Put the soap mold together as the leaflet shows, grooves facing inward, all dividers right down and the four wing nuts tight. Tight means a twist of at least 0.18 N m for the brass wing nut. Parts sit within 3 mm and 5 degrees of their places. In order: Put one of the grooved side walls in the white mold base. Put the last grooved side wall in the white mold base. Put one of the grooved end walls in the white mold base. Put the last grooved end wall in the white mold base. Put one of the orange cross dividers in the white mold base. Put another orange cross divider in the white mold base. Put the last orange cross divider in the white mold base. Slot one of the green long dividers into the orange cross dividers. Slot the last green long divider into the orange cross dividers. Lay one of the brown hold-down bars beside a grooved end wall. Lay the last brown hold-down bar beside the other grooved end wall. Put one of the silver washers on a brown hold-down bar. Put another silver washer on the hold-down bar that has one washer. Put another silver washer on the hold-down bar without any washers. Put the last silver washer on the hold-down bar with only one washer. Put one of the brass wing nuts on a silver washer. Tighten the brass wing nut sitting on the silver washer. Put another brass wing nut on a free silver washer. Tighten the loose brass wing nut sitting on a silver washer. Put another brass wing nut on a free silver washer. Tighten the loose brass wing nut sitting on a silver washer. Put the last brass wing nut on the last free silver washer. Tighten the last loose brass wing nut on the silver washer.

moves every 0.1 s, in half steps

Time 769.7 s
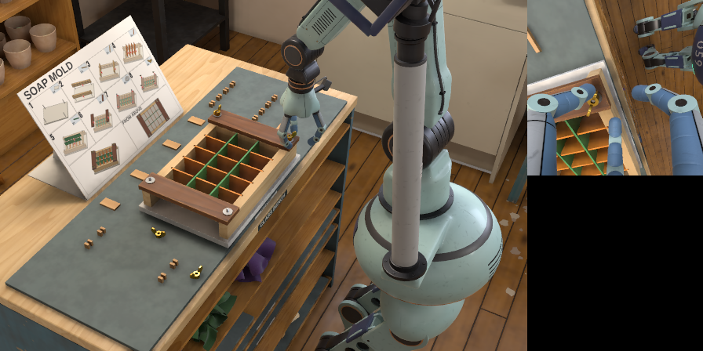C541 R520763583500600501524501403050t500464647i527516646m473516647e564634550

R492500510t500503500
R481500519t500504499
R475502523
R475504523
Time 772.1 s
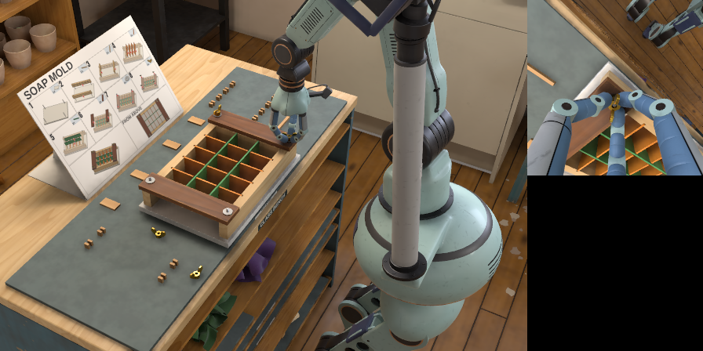C541 R514765588500600500474500404009t500487646i511505646m491509646e557636555

R500500500502604501500t500515491i481492488m515483487
R500500500499602502500
R500500500499602502500m513480488
R502500501500602500500t500517490i479491486m514477486
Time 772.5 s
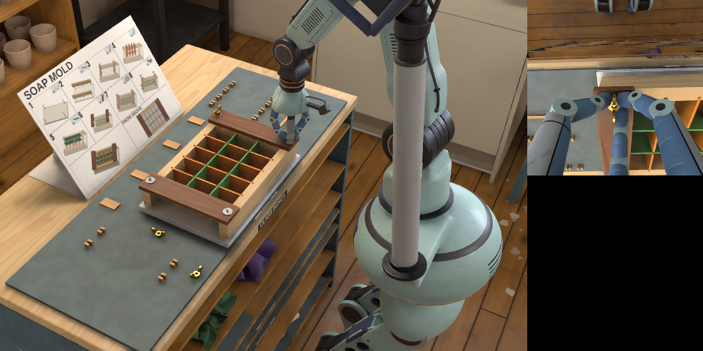C541 R514766588499600501409500459009t500487646i510504645m496513645e558636555

R502498501500602500500t500521488i476490483m515473483
R501498503499604502500t500522486i474489481m515470480
R501498503499604502500t500523485i475490482m512469481
R502498505500604500500t501520488i478491484m503475490
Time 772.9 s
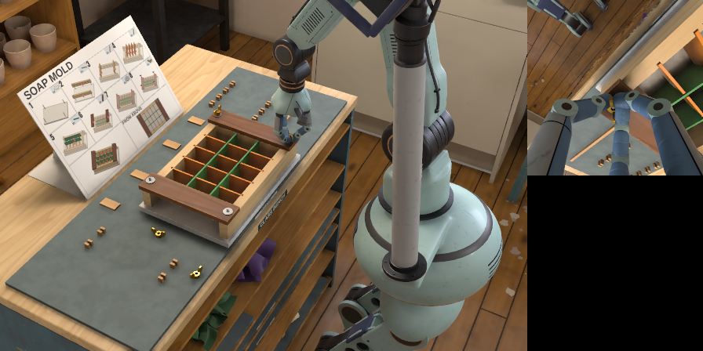C541 R514766588499600500406499534003t500489645i508499643m504508640e558636555

R502498505498602499500t501520488i478491484m501476491
R503498503497604501500t501519488i479496487m498475493
R505498504499604502500t501520488i480496487m496475493
R506500502500596500500t501519488i480497487m496475494
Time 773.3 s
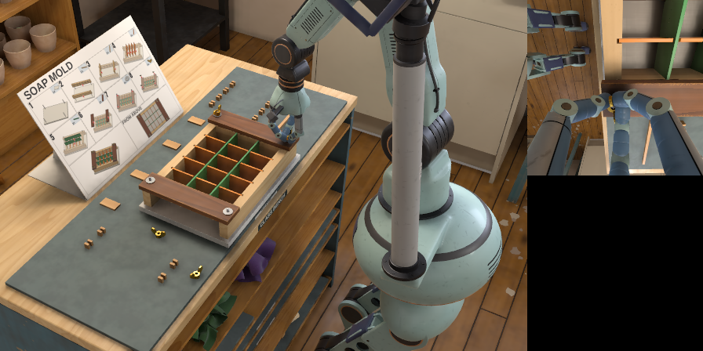C541 R513765589499600500456499590004t500488645i509498643m505508640e558636555

R506500500500560500500t502520488i479495486m495476495
R508500501499524502500t502520488
Rt502520488
R507500498500502500500t502520488i479496487m494477496
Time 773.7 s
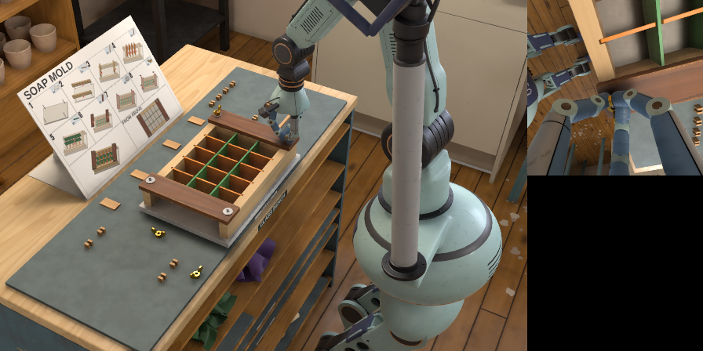C541 R513765589498600500473499596005t500488646i509498643m505508640e558636555

Rt502520488m493478496
Rt502520487i480496487
Rt502515491i485496491m496485498
Rt501505498i494499498m500497500
Rt500499500i501500500m499500500
Rt500497500i502501500m497501500
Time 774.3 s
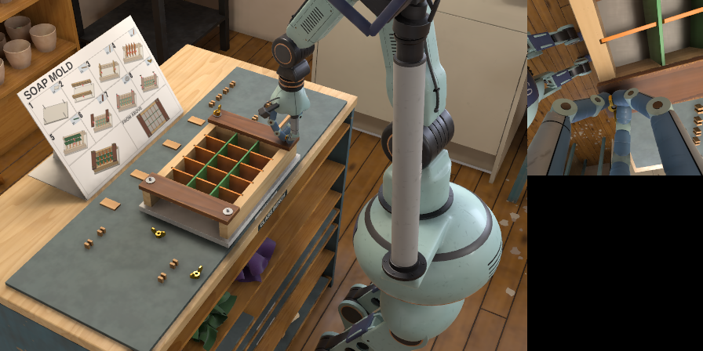C541 R514765589499600500473499596008t500487646i511498644m506510640e558636555

Rt500495500i503502500m494501501
Rt500483500i512511501m475510505
Rt500486501i513511502m466508507
Ri510512502m463508506
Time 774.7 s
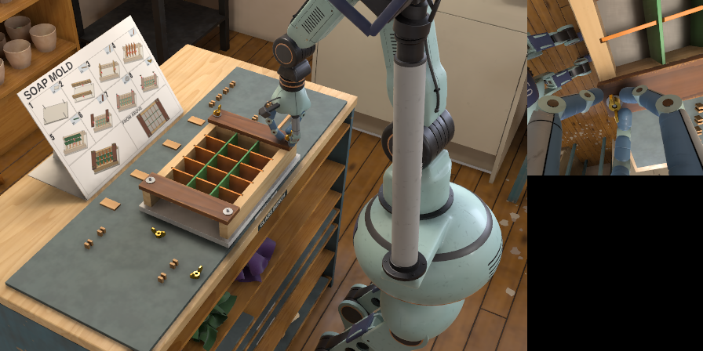C541 R514765589498600501474499596031t500473646i521506645m491519642e558636555

Rt500498500m470503503
Ri501505501m486498502
R500496500m503496501
R500482500m510495501
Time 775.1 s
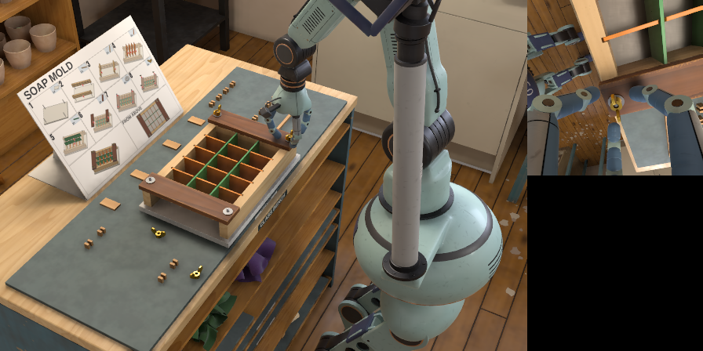C541 R514765589499600500474499596049t500471646i525514647m465518646e558636555

R500464500500498500500
R498440495500494500500m505498500
R494424487500486500500
R483428464500462500500
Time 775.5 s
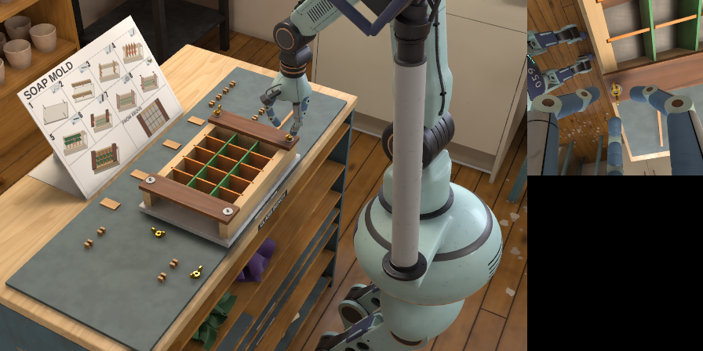C541 R514753587498600501468499595043t500471646i525514647m474515647e566633548

R469442443501434498500
R458464422501412498500i501500500
R452482409499396497500
R449498404499390497500
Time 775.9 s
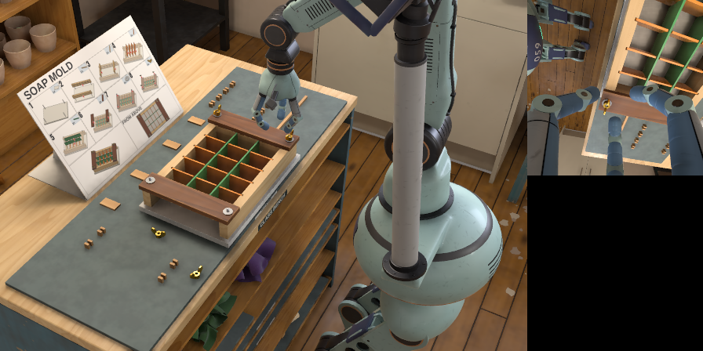C541 R505744572499600501419499559043t500471646i525514647m474515647e572632545

R448510401498388499500
R448520401498390499500
R450526402498390499500
R448528401498388499500
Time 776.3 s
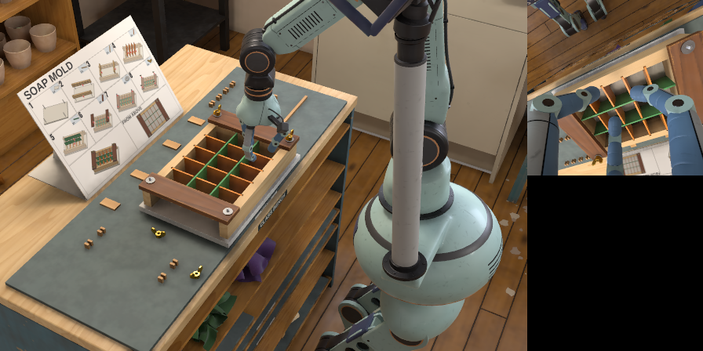C541 R496747553500600502400500490043t500471646i526514647m474515647e564633546

R448532401498388499500
R448538401498388499500
R450540402496390499500
R450544402496390499500
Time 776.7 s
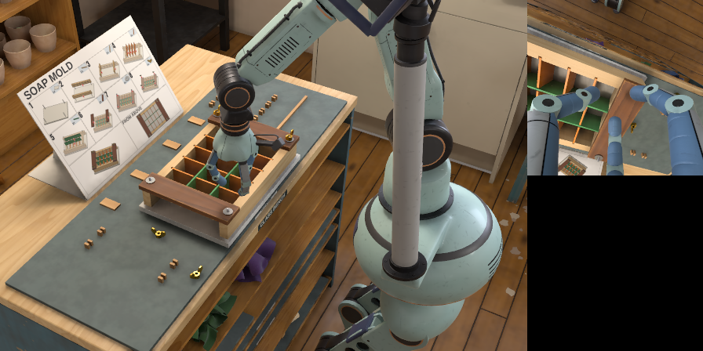C541 R483754529500600501449501414043t500471646i526514647m474515647e548637543

R450548402498388499500
R450552402498390499500
R452554402498392499500
R453556409497398501500
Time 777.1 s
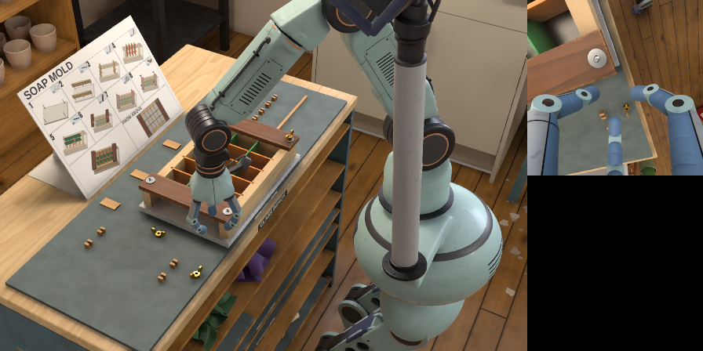C541 R472765508501600502530501404043t500471646i526514647m474515647e532646533

R458556420496408501500
R470550441498432499500
R480542459498454499500
R488528479497476501500
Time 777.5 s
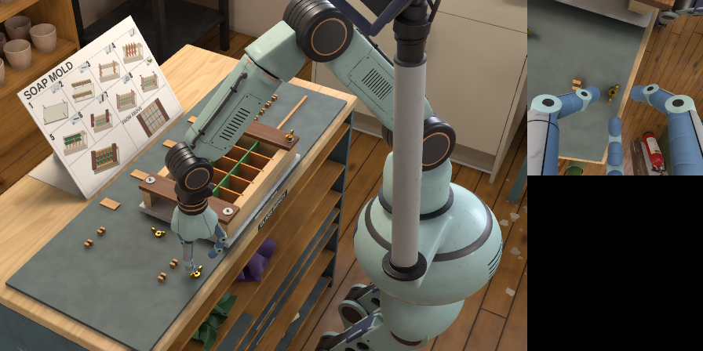C541 R465774495501600501572500430043t500471646i526514647m474515647e521654524

R496516492499490502500
R499506497
hold
hold
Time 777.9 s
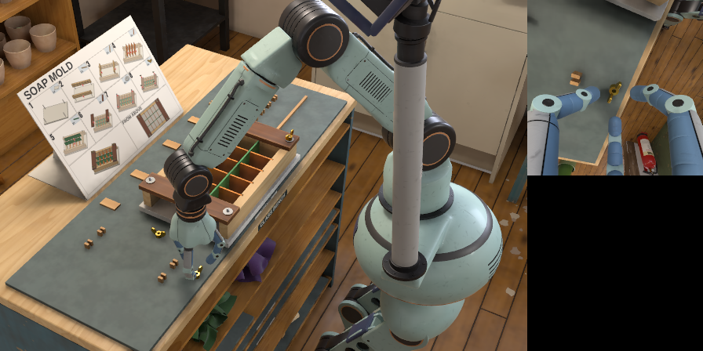C541 R464777493500600501577500436043t500471646i526514647m474515647e520656523

hold
R499512502
R500526500
R500532500
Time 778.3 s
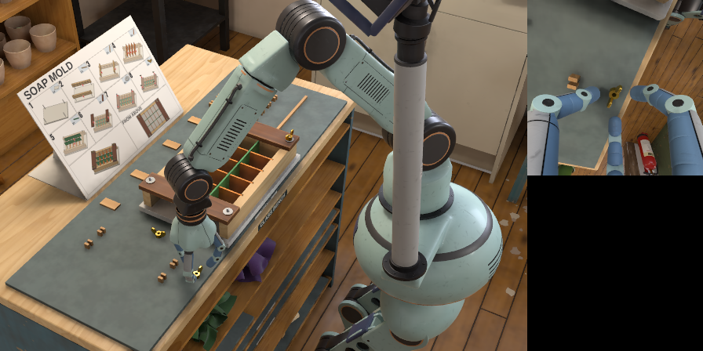C541 R464779494500600501577500436043t500471646i526514647m474515647e519657523

R500532500
R502526501
R502520501
R500510500
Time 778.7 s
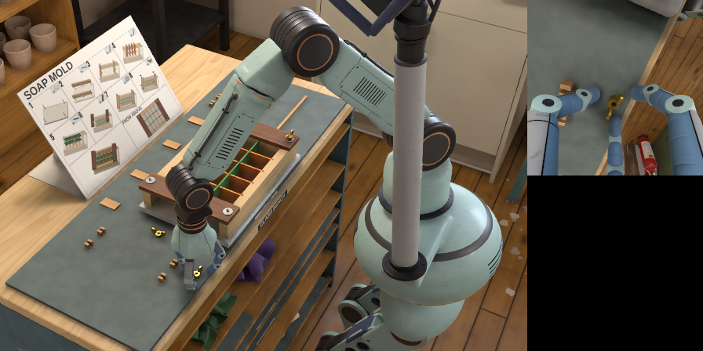C541 R464785494500600501577500436043t500471646i526514647m474515646e516660521

R500504500498500499500
hold
Ri499501500
Rt500504500i495498500m504498500
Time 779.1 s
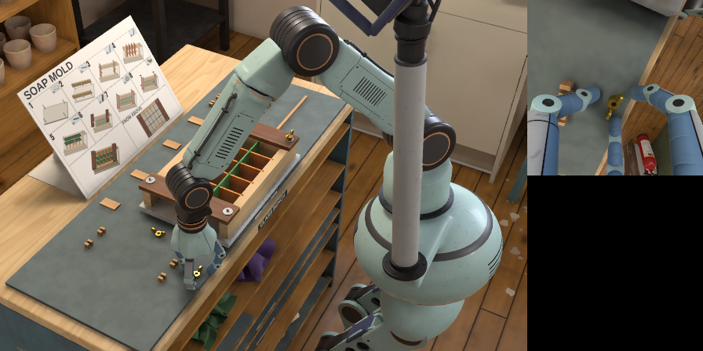C541 R464785494500600500577500436043t500471646i526514647m474515646e516660522

hold
Rt500504500
Rt500504500i495498500m504498500
Rt500504500i496498500m504498500
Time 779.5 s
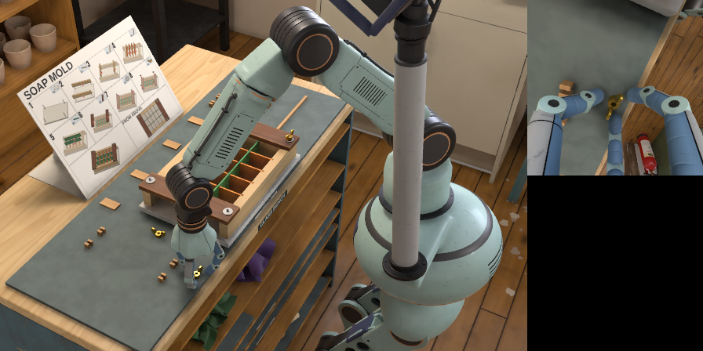C541 R464785494500600500577500436033t500476646i521512647m478512646e516660522

Rt500504500i496497500m504498500
Rt500504500i496497500m504498500
Rt500504500i496497500m504498500
Rt500504500i496498500m504498500
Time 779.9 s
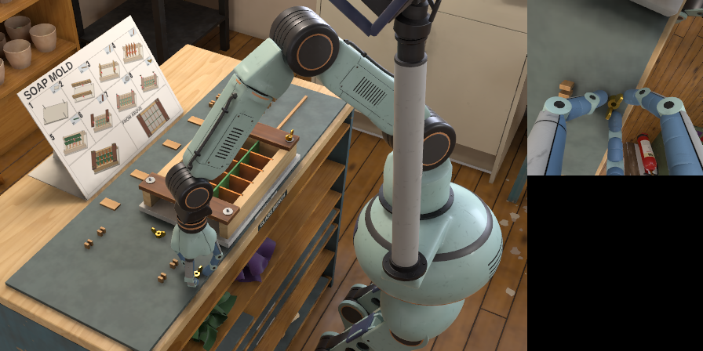C541 R464785494500600500577500436023t500481646i517510647m483510646e516660522

Rt500504500i496498500m504498500
Rt500504500i496498500m504498500
Rt500504500i496498500m504498500
Rt500504500i496498500m504498500
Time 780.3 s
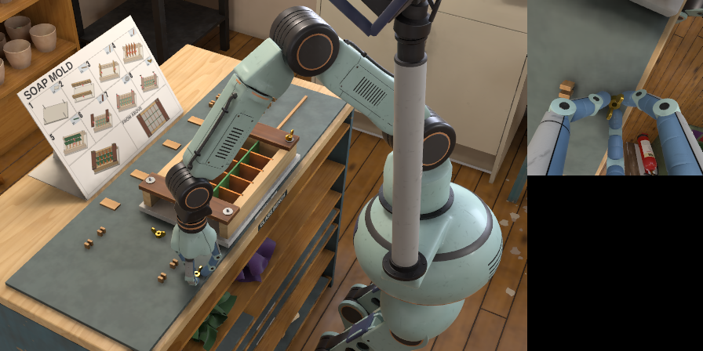C541 R464785494500600500577500436015t500485647i514508647m486508647e516660522

Rt500499500i500499500m504497500
Rm504497500
Ri501500500m505496500
hold
Rt500502499i498499499m501499499
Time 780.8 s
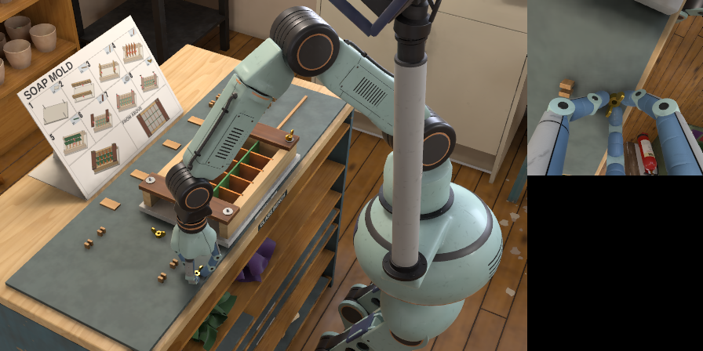C541 R464785493500600500577500436013t500483647i514508647m491506647e516660522

Rt500505498i494496497m503498497
R501498503t500507497i492495496m505497496
R500492500t500506498
R500486500
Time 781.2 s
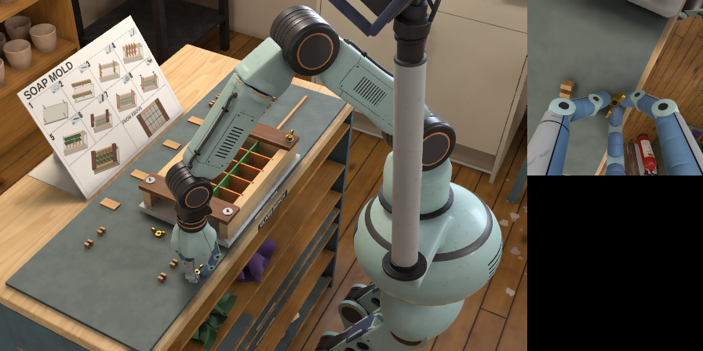C541 R464785494500600500577500436010t500485646i512507646m491505645e516659522

R500480500i494495497m504497498
R500476500
R500478500
R500486500
